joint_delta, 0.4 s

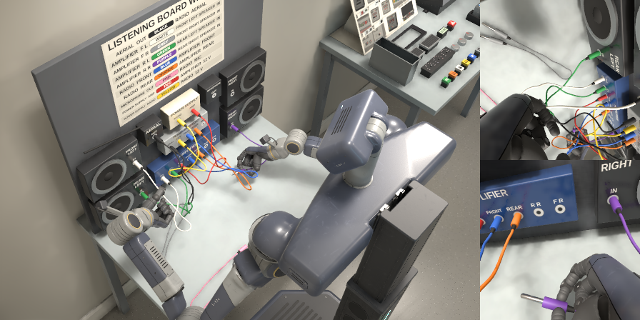R joints 74 34 -97 94 45 -45 54, 494 -112 56, 2 71 -71, 95 -24 -21, 1, tips 18 34 106, 19 56 108, 7 45 62, -10 43 55, -22 42 50. L joints 71 52 -57 95 95 -93 120, 479 225 287, 29 -95 -5, -4 -7 100, 12, tips 18 -28 106, 18 -67 108, 7 -44 74, -10 -40 66, -21 -39 59. Torso joints 571. Base. Camera -272 718 1571, 42 -45 -79, -71 -70 2

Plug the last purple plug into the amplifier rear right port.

R437462591508432413686499t501508496i501492495m500499501r500500500l501499500 L500500500500500500500499t500500500i500500499m500500500r500500500l500500500 B500500500
